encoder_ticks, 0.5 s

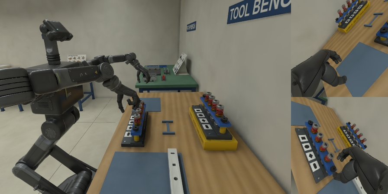R joints 122 56 -110 122 85 -53 36, 439 -154 1039, 1 1 -100, 83 56 1, 44, tips 15 17 124, 23 76 126, 6 76 125, -10 40 66, -22 39 59. L joints 130 84 -120 105 93 -59 4, 456 417 1022, 1 0 -100, -96 29 -1, 50, tips 15 -14 124, 24 -80 125, 6 -80 125, -10 -40 66, -21 -39 60. Torso joints 281. Base. Camera 591 -853 1359, -9 93 -35, 100 8 -4
3437,2687,795,3433,3014,1442,2457,44,15,17,124,23,76,126,6,76,125,-10,40,66,-22,39,59,3530,3007,686,3246,3105,1376,2094,50,15,-14,124,24,-80,125,6,-80,125,-10,-40,66,-21,-39,60,281,0,0,2048

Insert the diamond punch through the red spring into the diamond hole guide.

3488,2918,814,3482,3040,1318,2388,44,15,17,124,23,76,126,6,76,125,-10,40,65,-21,39,59,3530,3007,686,3246,3104,1376,2094,50,15,-14,124,24,-80,125,6,-80,125,-10,-40,66,-22,-39,60,281,0,0,2048
